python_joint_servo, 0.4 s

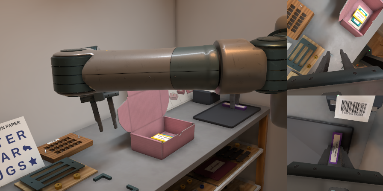R joints 73 56 -94 51 95 -70 -8, 640 -642 18, 0 0 -100, 3 -100 0, 34. L joints 90 45 -95 94 97 -75 7, 649 233 182, 1 -21 -98, -66 -74 15, 40. Torso joints 818. Base. Camera -241 964 646, 66 -69 -30, -73 -69 -4
right.servo_j([1.275, 0.978, -1.646, 0.883, 1.650, -1.216, -0.135])
right.gripper.move(0.034)
left.servo_j([1.570, 0.786, -1.666, 1.640, 1.695, -1.308, 0.114])
left.gripper.move(0.040)
torso.move(0.818)
base.move(0.000, 0.000, 0.000)

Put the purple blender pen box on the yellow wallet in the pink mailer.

right.servo_j([1.294, 0.990, -1.643, 0.905, 1.643, -1.236, -0.125])
right.gripper.move(0.027)
